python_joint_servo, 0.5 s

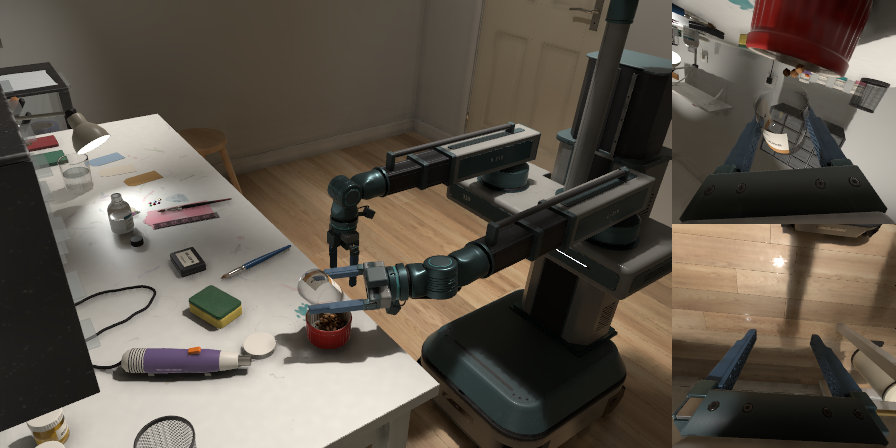R joints 2 63 88 0 -90 -2, 601 -186 645, 0 0 -100, 0 100 0, 80. L joints 2 77 110 80 -29 -59, 850 83 863, 89 -45 -8, 39 84 -37, 56. Torso joints 395. Camera 1260 775 1500, -47 -71 -52, -84 54 1
right.servo_j([0.028, 0.063, 0.088, 0.000, -1.572, -0.028])
right.gripper.move(0.080)
left.servo_j([0.033, 0.077, 0.110, 1.398, -0.506, -1.038])
left.gripper.move(0.056)
torso.move(0.395)

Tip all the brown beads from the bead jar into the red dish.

left.servo_j([0.020, 0.073, 0.105, 1.470, -0.485, -1.463])
left.gripper.move(0.047)
